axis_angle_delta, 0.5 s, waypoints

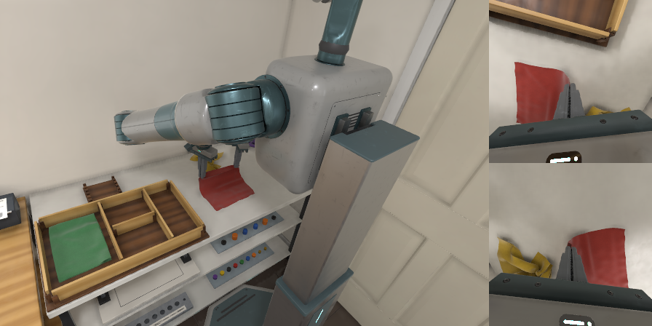R 555 -183 71, 4 3 -100, -93 37 -3, 2. L 555 19 77, 5 -3 -100, 94 35 3, 2. Base. Camera -319 550 855, 62 -56 -56, -60 -79 12

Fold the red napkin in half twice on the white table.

right position: -3.3 -0.2 0.9; rotation: 0.17 -0.40 0.90 17.7; gripper: 0.0
left position: -4.0 0.3 1.1; rotation: -0.21 -0.38 -0.90 17.8; gripper: 0.0
base: 0.0 0.0 0.0
